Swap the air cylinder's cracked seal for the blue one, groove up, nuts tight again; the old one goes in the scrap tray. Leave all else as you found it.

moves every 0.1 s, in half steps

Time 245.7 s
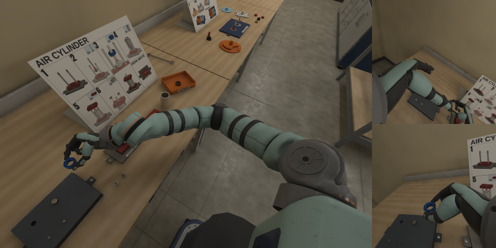C554 R434612296446556437424500565016t513519604i513558605m505537556e542608341 L434560250494543590594472520080t513510603i518411604m503411605e440568153

R559474588500496500500t501509498i501491498m500500498
R556480587500488500500t501510498i501490498m500500498
R551486580500480500500
R537490564500472500500
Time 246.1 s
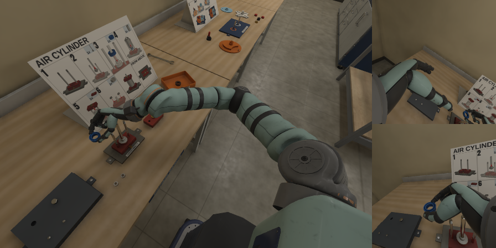C554 R447607316452556433419500558015t513520604i513558605m505537553e558597351 L434560250494543590594472520080t513510603i518411604m503411605e440568153

R526494550500466500500
R517496538500464500500
R514498531500464500500
R513498525500464500500t501508499i501492498
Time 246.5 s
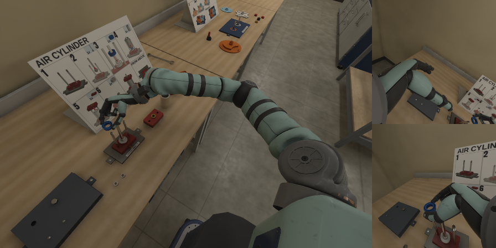C554 R452606325471557423406500535015t513520604i513558605m505537553e560594352 L434560250494543590594472520080t513510603i518411604m503411605e440568153

R512498521498462501500t501504500i501495499
R511498519498464501500t501506499i501494498
R512500517500468500500t501508498i501493498
R509498509500480500500t501509498i501492498
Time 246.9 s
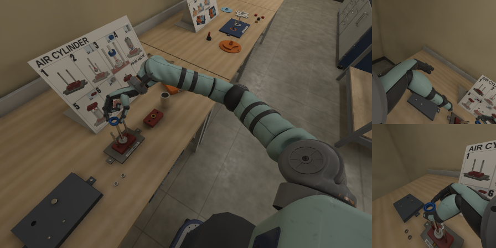C554 R455607329492556417400500510016t513520604i513558605m505537553e553597350 L434560250493543590594472520080t513510603i518411604m503411605e440568153

R503498503500492500500t500510498i501491498
R502496499t500508498i501492498
Rt500505499i501495499
Rt500503499i500496499m500500501
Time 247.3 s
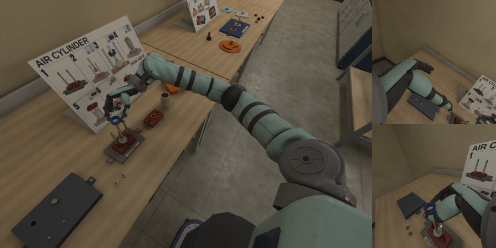C554 R456607330495556417400500506016t513519604i513558605m505537553e552596350 L434560250493543590594472520080t513510603i518411604m503411605e440568153

Rm500500502
R501498497
Rt501505500i501497500m500500502
R503496497
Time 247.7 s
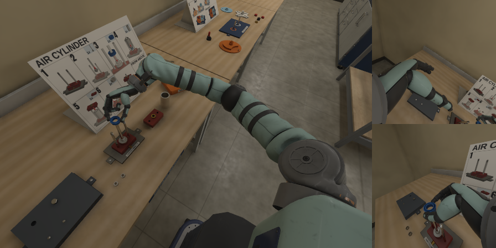C554 R456607330495556417400500506017t513519604i512558605m505537555e552596350 L434560250494543590594472520080t513510603i518411604m503411605e440568153

R503496497
Rt500505499i500494499
hold
R502506499
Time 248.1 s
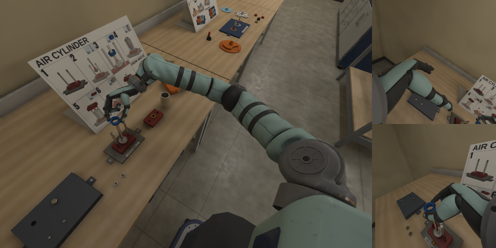C554 R456607329495556417400500506016t513520605i512558605m505537556e552596350 L434560250494543590594472520080t513510603i518411604m503411605e440568153

R500522500499500503500
R500540500
R502558499
R502568499
